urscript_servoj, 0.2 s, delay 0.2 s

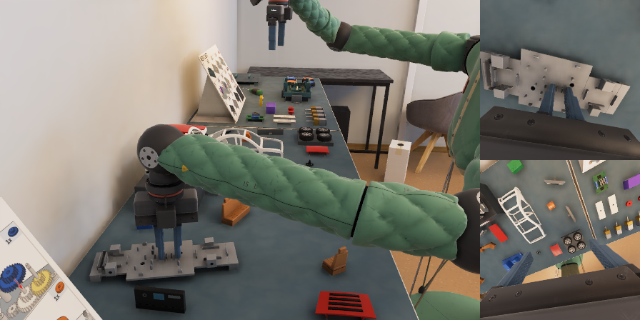R joints 91 27 -65 99 -84 115 -106, 739 -36 1187, 0 0 -100, 0 -100 0, 110. L joints 49 70 -41 83 76 -97 -57, 751 732 880, 1 0 -100, -89 -45 -1, 19. Torso joints 605. Camera 418 1312 1336, 29 -88 -38, -95 -32 1
servoj([1.5964, 0.4767, -1.1259, 1.7355, -1.4734, 2.0132, -1.8571]) # right
rq_move(0) # right
servoj([0.8547, 1.2287, -0.7199, 1.4477, 1.3209, -1.6880, -0.9955]) # left
rq_move(210) # left
set_torso([0.605])

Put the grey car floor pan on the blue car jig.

servoj([0.8547, 1.2248, -0.7211, 1.4414, 1.3180, -1.6859, -0.9988]) # left
